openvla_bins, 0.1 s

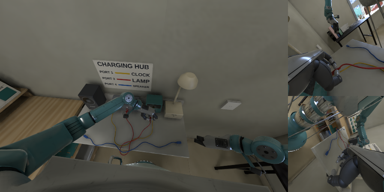R 306 231 505, 4 26 96, -100 -8 6, 14, tips 18 26 107, 17 67 108, 7 44 74. L 43 155 626, 20 72 67, -97 6 22, 0, tips 18 -37 106, 20 -56 108, 7 -45 63. Base. Camera 632, 0 -63 -77

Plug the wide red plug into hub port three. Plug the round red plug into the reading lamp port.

128 128 128 128 128 128 38 128 128 128 128 128 128 128 128 128 143 129 127 128 128 128 1 128 128 128 128 128 128 128 128 128 128 128 128
